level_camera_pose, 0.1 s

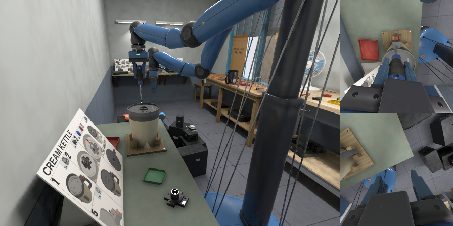R -100 264 1154, 0 100 0, 3 0 100, 65. L -158 146 959, 0 100 -1, 100 0 -1, 33. Base. Camera 507, 0 35 94, 100 -1 0
R475566539500600500503500600065 L461536490500600499600500499033 B500500500

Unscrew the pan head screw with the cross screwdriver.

L461537490501600500600499499000
